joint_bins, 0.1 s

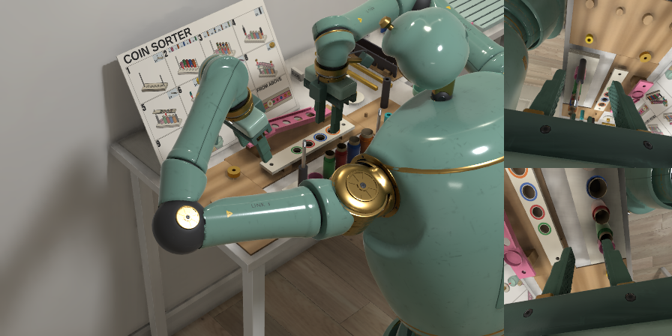R joints 120 9 -82 108 -113 117 151, 398 26 158, 0 1 -100, -100 0 0, 35. L joints 131 75 -82 129 164 -113 9, 373 249 218, 0 -34 -94, 100 0 0, 55. Torso joints 183. Base. Camera -605 1068 1241, 59 -49 -64, -64 -77 0

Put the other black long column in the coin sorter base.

129 138 126 131 129 128 121 82 128 128 128 128 128 128 128 128 128 128 128 128
